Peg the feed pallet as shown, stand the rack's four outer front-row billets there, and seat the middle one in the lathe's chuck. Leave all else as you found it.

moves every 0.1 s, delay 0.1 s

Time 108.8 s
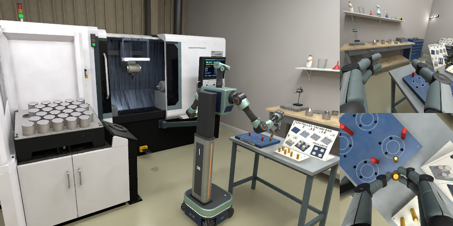C515 R774697815507591540599500484011t500482645i512510646m488512646e710664743 L694655925600500502502501400066t500542645i512459647m488459647e564671890

R474499568499500500500
R476504562499500500500
R479511553499500500500
R487523532
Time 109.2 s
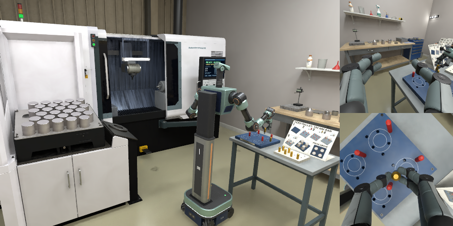C515 R765698842506592538599500484011t500482645i512510646m488512646e702672773 L693655925600500502502501400066t500542645i512459647m488459647e564671890

R494532512
R498530500
R500522497
R500510497
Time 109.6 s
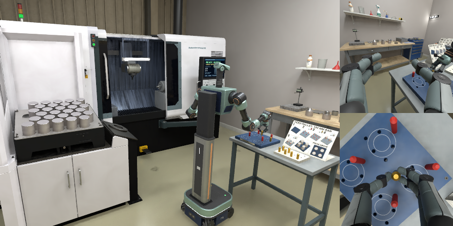C515 R762710848506592538599500484011t500482645i512510646m488512646e696673781 L693655925600500502502501400066t500542645i512459647m488459647e564671890

hold
R499499499
hold
hold
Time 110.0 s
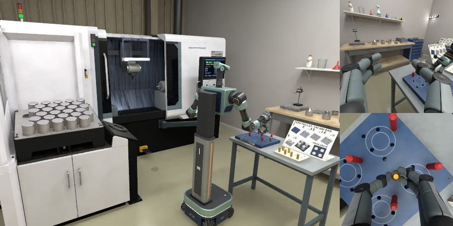C515 R762712848506592538599500484011t500482645i512510646m488512646e696674780 L693656925600500502502501400066t500542645i512459647m488459647e564671890

hold
hold
R500499498t500507497i500493497m500496499
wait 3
R500499499498500499500
